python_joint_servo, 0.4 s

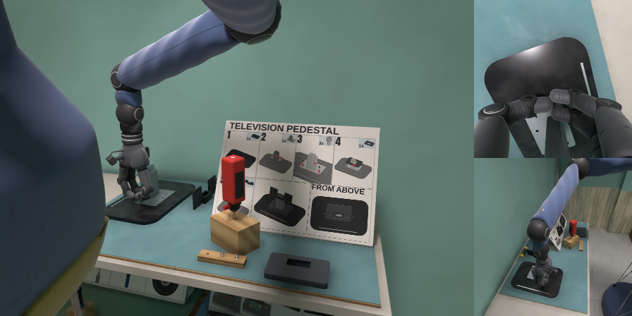R joints 84 7 -108 74 -69 -2 103, 822 97 861, 2 2 -100, 58 81 3, 0, tips 0 -11 159, 15 5 159, -15 8 160. Torso joints 830. Base. Camera -116 -339 1290, 95 13 -29, 13 -99 -1
arm.servo_j([1.468, 0.124, -1.885, 1.297, -1.200, -0.027, 1.804])
arm.gripper.move(0.000)
arm.move_thumb(0.000, -0.011, 0.159)
arm.move_index(0.015, 0.005, 0.159)
arm.move_middle(-0.015, 0.008, 0.160)
torso.move(0.830)
base.move(0.000, 0.000, 0.000)

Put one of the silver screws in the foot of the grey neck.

arm.servo_j([1.465, 0.122, -1.885, 1.293, -1.199, -0.028, 1.803])
arm.move_thumb(0.000, -0.009, 0.157)
arm.move_middle(-0.015, 0.003, 0.157)
